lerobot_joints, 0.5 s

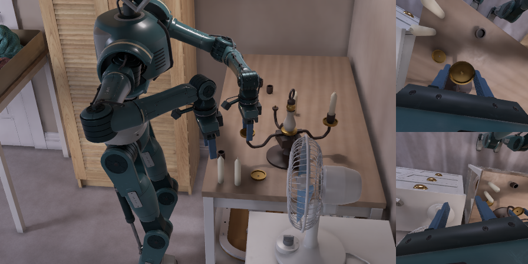R joints 79 95 -73 130 -88 89 -161, 316 -376 1082, 9 2 -100, -29 96 -1, 60. L joints 68 -4 -81 74 66 -94 87, 432 -95 956, 0 0 -100, -21 98 0, 54. Torso joints 487. Base. Camera 398 -1610 1940, -8 84 -54, 100 7 -3
{"right_j1.pos": 78.8, "right_j2.pos": 94.9, "right_j3.pos": -73.3, "right_j4.pos": 130.4, "right_j5.pos": -87.6, "right_j6.pos": 88.9, "right_j7.pos": -161.1, "right_grip.pos": 55, "left_j1.pos": 68.3, "left_j2.pos": -3.5, "left_j3.pos": -80.5, "left_j4.pos": 74.5, "left_j5.pos": 66.0, "left_j6.pos": -94.1, "left_j7.pos": 87.5, "left_grip.pos": 49, "t1.pos": 486.6, "forward.pos": 0.0, "left.pos": 0.0, "turn_left.pos": 0.0}

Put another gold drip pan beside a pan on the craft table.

{"right_j1.pos": 78.8, "right_j2.pos": 94.9, "right_j3.pos": -73.3, "right_j4.pos": 130.4, "right_j5.pos": -87.6, "right_j6.pos": 88.9, "right_j7.pos": -161.1, "right_grip.pos": 55, "left_j1.pos": 70.0, "left_j2.pos": -3.4, "left_j3.pos": -78.8, "left_j4.pos": 76.0, "left_j5.pos": 67.3, "left_j6.pos": -96.6, "left_j7.pos": 88.4, "left_grip.pos": 45, "t1.pos": 486.5, "forward.pos": 0.1, "left.pos": 0.1, "turn_left.pos": 0.0}
